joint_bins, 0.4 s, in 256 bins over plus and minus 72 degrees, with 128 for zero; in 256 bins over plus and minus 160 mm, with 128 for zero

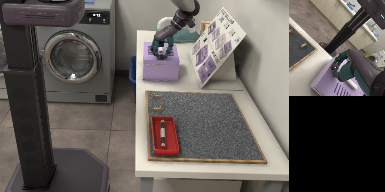R joints 17 82 51 72 -48 89 -152, 495 67 125, 0 0 -100, -98 -19 0, 19, tips 14 30 123, 23 64 124, 6 64 124, -10 40 63, -21 39 57. Torso joints 878. Base. Camera 369 -1260 685, 4 86 -50, 100 -1 5

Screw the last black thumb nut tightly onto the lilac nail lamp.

151 125 129 143 152 90 182 7 129 130 127 127 125 127 127 126 128 128 128 125 129 129 126 128 128 128 128
